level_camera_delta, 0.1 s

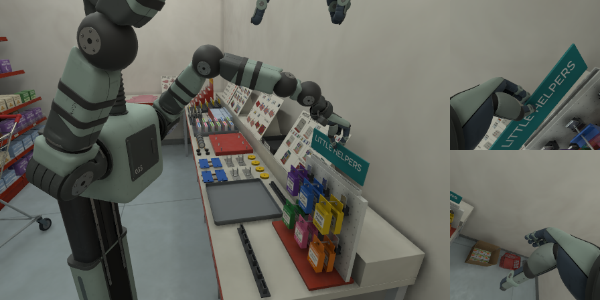R 90 -32 373, 0 100 0, 96 0 -28, 81, tips 13 -10 103, 18 89 104, 3 89 105, -11 90 102. L 349 297 765, 11 99 9, -98 12 -17, 0, tips 13 -32 104, 20 -45 105, 6 -43 105, -8 -36 47. Base. Camera 1523, 0 38 93, 100 0 0

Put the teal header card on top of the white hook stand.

R500500500500500500500 L500503499498505501500t501489496i499504499m499507496r500500500 B500500500
